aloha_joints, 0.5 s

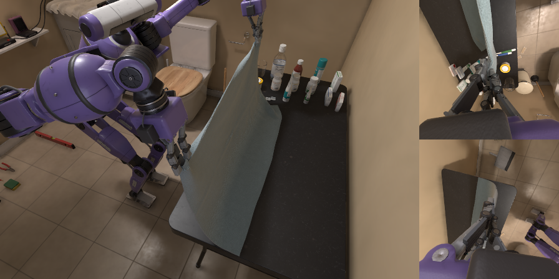R joints 148 102 -88 91 -78 96 -68, 605 -421 372, 27 0 -96, -96 1 -27, 0. L joints 143 99 -82 97 102 -96 -59, 604 362 370, 27 0 -96, -96 0 -27, 0. Torso joints 304. Camera 811 -735 833, -26 64 -72, 93 38 0
[2.498, 1.724, -1.429, 1.699, 1.780, -1.679, -1.037, 0.00, 2.575, 1.778, -1.542, 1.593, -1.369, 1.677, -1.192, 0.00, 0.304]

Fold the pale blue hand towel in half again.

[2.440, 1.893, -1.402, 1.951, 1.881, -1.745, -0.951, 0.02, 2.517, 1.961, -1.512, 1.847, -1.296, 1.761, -1.126, 0.01, 0.304]
